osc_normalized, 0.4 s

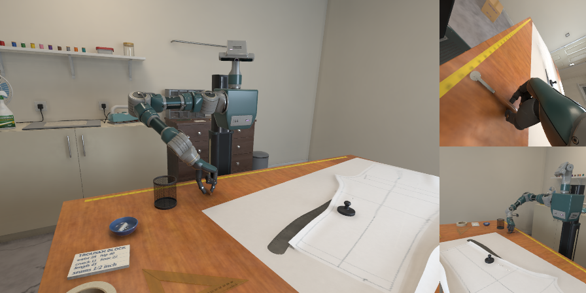R 385 -307 774, 26 0 -97, 1 100 0, 7, tips 16 31 123, 16 62 124, 6 44 67, -10 41 60, -21 40 54. Camera 1180 -672 1182, -86 45 -25, 45 89 3

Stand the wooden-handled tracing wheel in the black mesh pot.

[-0.006, 0.004, 0.028, 0.000, 0.000, 0.000, 1.00, -0.002, 0.000, 0.002, -0.003, 0.000, 0.004, 0.001, 0.006, -0.027, -0.002, 0.008, -0.021, -0.004, 0.007, -0.018]
